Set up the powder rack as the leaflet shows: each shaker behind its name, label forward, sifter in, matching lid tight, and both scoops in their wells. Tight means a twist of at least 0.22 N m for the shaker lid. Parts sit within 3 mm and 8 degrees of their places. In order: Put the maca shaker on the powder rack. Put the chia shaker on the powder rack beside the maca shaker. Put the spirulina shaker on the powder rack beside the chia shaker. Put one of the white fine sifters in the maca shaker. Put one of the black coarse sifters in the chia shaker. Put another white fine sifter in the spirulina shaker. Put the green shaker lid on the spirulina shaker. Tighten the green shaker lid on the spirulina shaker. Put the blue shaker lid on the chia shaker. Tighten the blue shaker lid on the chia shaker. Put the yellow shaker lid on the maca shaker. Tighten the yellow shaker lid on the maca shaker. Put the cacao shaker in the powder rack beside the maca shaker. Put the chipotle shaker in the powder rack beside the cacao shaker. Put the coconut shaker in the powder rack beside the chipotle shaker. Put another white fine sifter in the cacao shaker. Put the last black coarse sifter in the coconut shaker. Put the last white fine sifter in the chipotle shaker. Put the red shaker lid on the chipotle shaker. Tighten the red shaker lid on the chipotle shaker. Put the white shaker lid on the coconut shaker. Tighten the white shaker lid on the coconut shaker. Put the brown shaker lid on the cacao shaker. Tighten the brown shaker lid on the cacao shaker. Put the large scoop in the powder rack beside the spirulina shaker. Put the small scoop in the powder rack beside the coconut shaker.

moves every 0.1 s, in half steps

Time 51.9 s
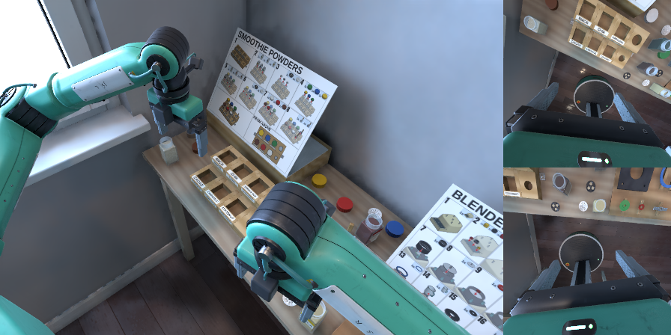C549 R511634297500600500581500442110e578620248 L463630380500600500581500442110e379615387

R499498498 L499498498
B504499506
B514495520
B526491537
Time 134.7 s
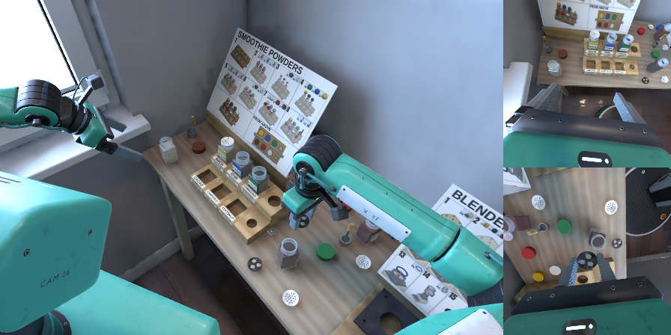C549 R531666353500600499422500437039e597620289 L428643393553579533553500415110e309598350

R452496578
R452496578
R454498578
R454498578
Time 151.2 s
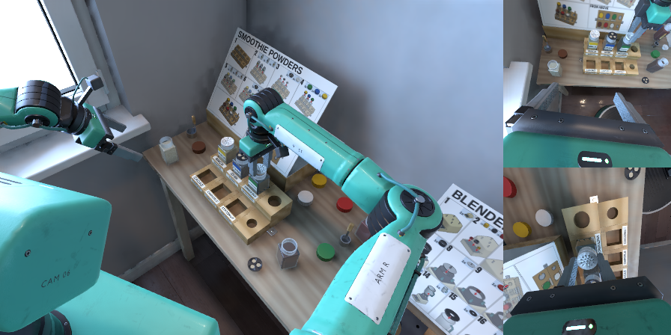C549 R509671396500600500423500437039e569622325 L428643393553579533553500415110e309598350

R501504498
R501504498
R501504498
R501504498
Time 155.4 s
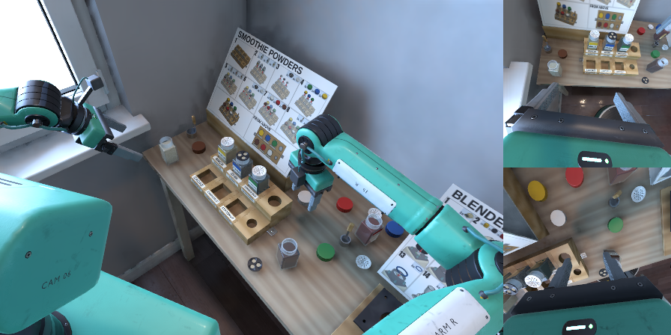C549 R537668369500600500550500413062e594620295 L428643393553579533553500415110e309598350

R525508472500464500500
R523510473500464500500
R524514474500464500500
R524518476499464498500
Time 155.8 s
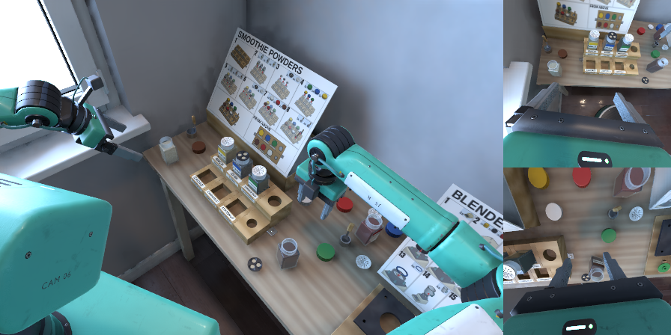C549 R542671363500600501572501430062e598622288 L428643393553579533553500415110e309598350

R523524477499464498500
R521528477500464500500
R521532477500462500500
R521532479500464500500e508504477
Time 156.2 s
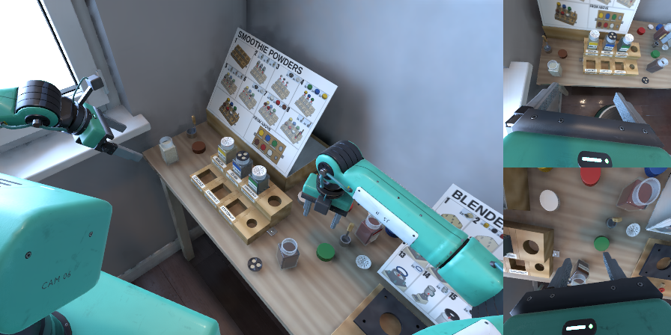C549 R547677359500600501588500453062e600624282 L428643393553579533553500415110e309598350

R519532478500464500500
R518530476500464500500
R517530479500464500500
R517530480500466500500
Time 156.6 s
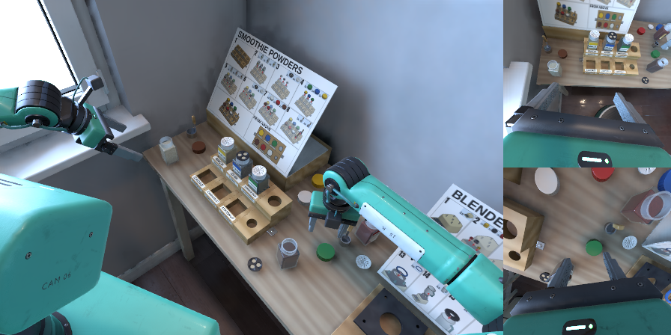C549 R551684354500600500598500480062e602625276 L428643393553579533553500415110e309599350

R515532481500470500500
R514536484500474500500
R509542489500478500500
R506548492500482500500
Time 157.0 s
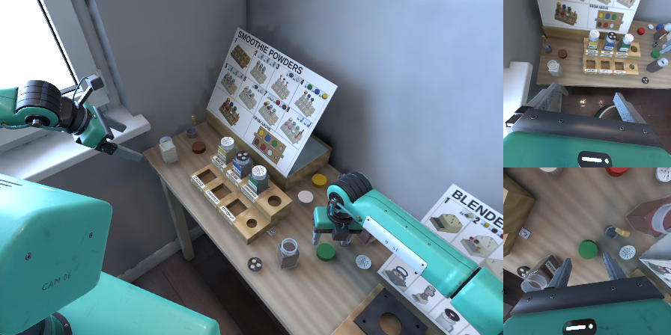C549 R554693351500600500600500501062e603628272 L428643393553579533553500415110e309598350

R505546495500490500500
R501540498500494500500
R499530498
R499522498502498499500
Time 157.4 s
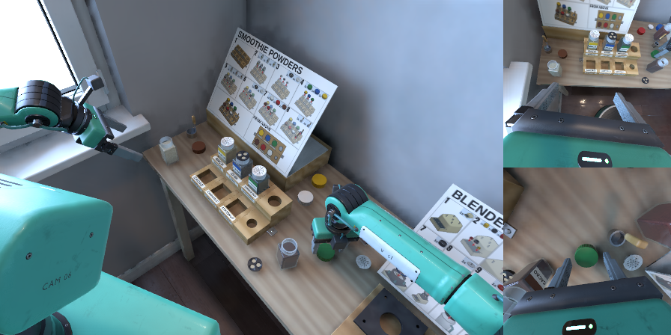C549 R555702351500600500600500507062e602631272 L428643393553579533553500415110e309598350

R499516496
R499510498
R500504500500500500500
hold
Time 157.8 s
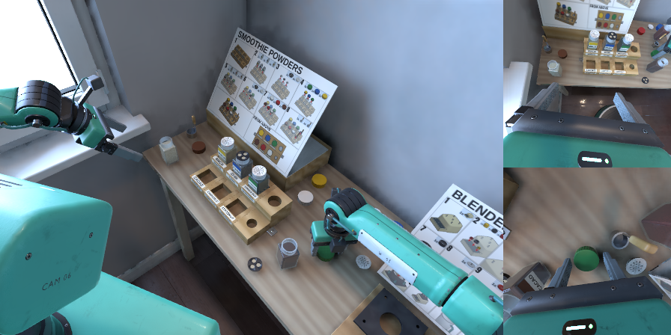C549 R555705351500600500600500507062e602632272 L428643393553579533553500415110e309598350

hold
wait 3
R498498499
hold
hold
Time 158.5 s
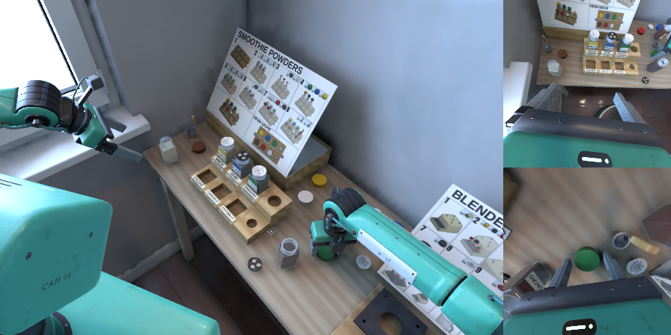C549 R554705351500600500600500507062e602632272 L428643393553579533553500415110e309598350

hold
R499500498
R499502498500500500497
R499502498
R499500498500500500497
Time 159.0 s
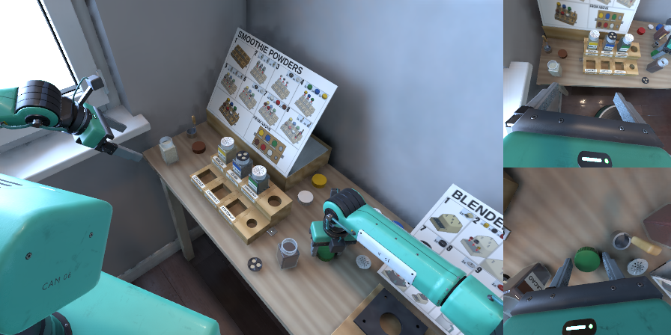C549 R554705351500600500600500507057e602633272 L428643393553579533553500415110e309598350

R499500498500500500497
R499498498500500500497
R499498498500500500497
R500498500500500500497
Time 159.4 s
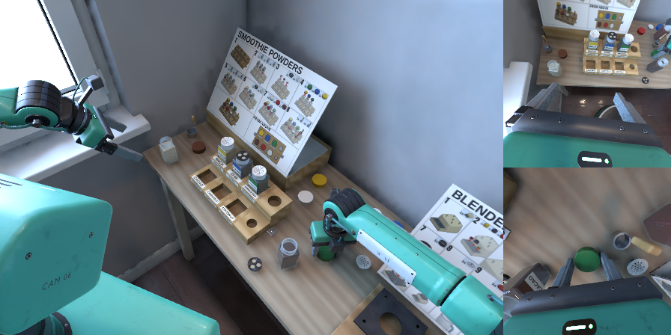C549 R554705351500600500600500507051e602633272 L428643393553579533553500415110e309598350

R499498498500500500497
R499498498500500500497
R499498498500500500497
R499500498502500499497
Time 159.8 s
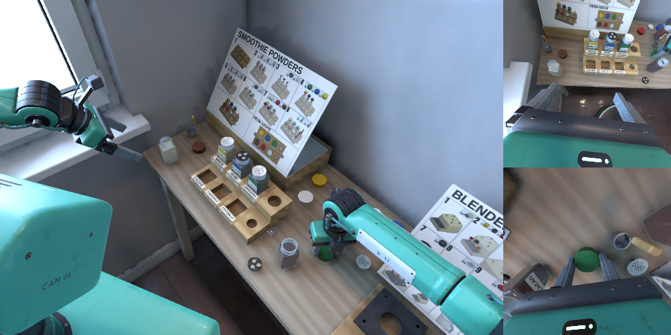C549 R554705351500600500600500507047e602633272 L428643393553579533553500415110e309598350

R499500498502500499497
R499500498500500500500
R499500498500500500497
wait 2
R501492498
R501482498500498500500
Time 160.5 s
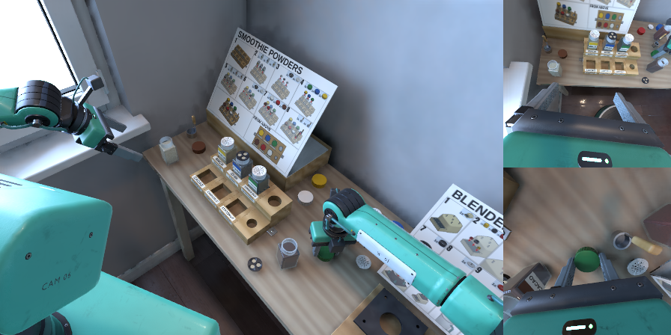C549 R554705351500600500600500507047e602632272 L428643393553579533553500415110e309599350

R500466500
R500452500500498500500
R500438500500496500500e503472503
R498426501500494500500
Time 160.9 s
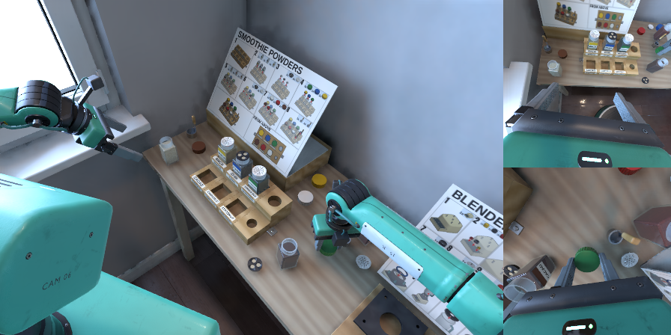C549 R554695351500600500600500509047e603628272 L428643393553579533553500415110e309598350

R494414502500494500500
R490408507500492500500
R481412520500492500500
R470424532498490501500
